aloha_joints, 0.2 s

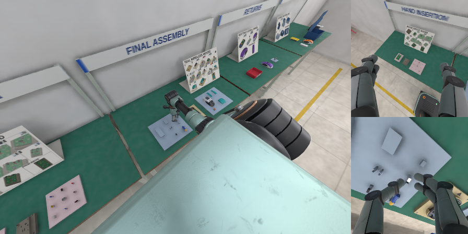R joints 17 17 68 12 -90 51, 481 -389 45, -9 -6 -99, 54 -84 1, 20, tips 0 -20 145, 12 18 146, -12 18 146. L joints 54 146 142 -60 71 -39, 306 377 700, 63 38 -68, 39 -91 -14, 126, tips 0 75 145, 12 -74 147, -12 -74 147. Torso joints 872. Base. Head -42 56. Camera 105 -48 814, 42 -38 -83, -67 -74 0
[0.938, 2.548, 2.473, -1.049, 1.243, -0.682, 1.00, 0.000, 0.075, 0.145, 0.012, -0.074, 0.147, -0.012, -0.074, 0.147, 0.305, 0.295, 1.179, 0.209, -1.578, 0.893, 0.16, 0.000, -0.020, 0.145, 0.012, 0.018, 0.146, -0.012, 0.018, 0.146, 0.872, 0.000, 0.000, 0.000, -0.733, 0.976]

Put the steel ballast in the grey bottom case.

[0.937, 2.548, 2.473, -1.049, 1.242, -0.682, 1.00, 0.000, 0.075, 0.145, 0.012, -0.074, 0.147, -0.012, -0.074, 0.147, 0.316, 0.286, 1.131, 0.198, -1.542, 0.873, 0.16, 0.000, -0.019, 0.145, 0.012, 0.018, 0.146, -0.012, 0.018, 0.146, 0.872, 0.000, 0.000, 0.000, -0.733, 0.976]
